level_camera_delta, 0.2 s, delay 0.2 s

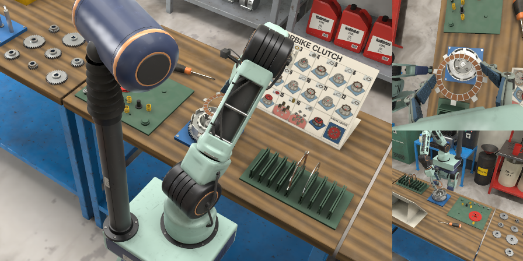R 128 1059 1138, -39 92 6, 23 4 97, 123. Base. Camera 2113, 3 72 69, 100 -5 0

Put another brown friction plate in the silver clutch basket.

R470546522508497520490 B500500500
